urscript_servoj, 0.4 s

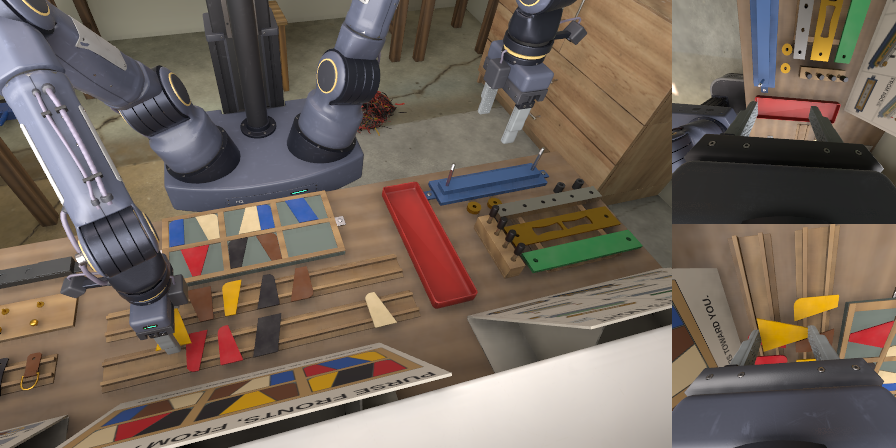R joints 1 33 6 95 -28 56 -69, 490 -211 44, 0 0 -100, -100 0 0, 68. L joints 17 -4 1 96 -19 82 -105, 339 391 232, 0 0 -100, 100 0 0, 75. Torso joints 380. Camera 847 -46 674, -61 18 -77, 26 97 2
servoj([0.0192, 0.5824, 0.0979, 1.6667, -0.4960, 0.9768, -1.2085]) # right
rq_move(98) # right
servoj([0.3022, -0.0658, 0.0125, 1.6757, -0.3374, 1.4356, -1.8318]) # left
rq_move(82) # left
set_torso([0.380])

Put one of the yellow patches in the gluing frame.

servoj([-0.1139, 0.5080, 0.1096, 1.8788, -0.5138, 0.9025, -1.0068]) # right
rq_move(105) # right
